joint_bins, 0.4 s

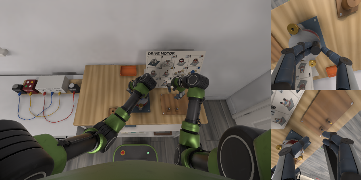R joints 12 -4 116 33 -89 128, 469 -246 1054, 0 0 -100, -70 -72 0, 35, tips 0 -27 146, 12 26 147, -12 26 147. L joints -37 14 84 -41 -104 -86, 487 1 991, 0 1 -100, 42 91 1, 25, tips 0 23 145, 12 -19 146, -12 -20 147. Torso joints 816. Base. Head 0 62. Camera 98 -1 1803, 47 0 -88, 0 -100 0

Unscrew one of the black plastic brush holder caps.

128 128 128 128 128 128 72 128 128 128 128 128 128 128 128 128 128 128 128 128 128 128 58 128 128 129 128 127 128 128 127 128 128 128 128 128 128 128
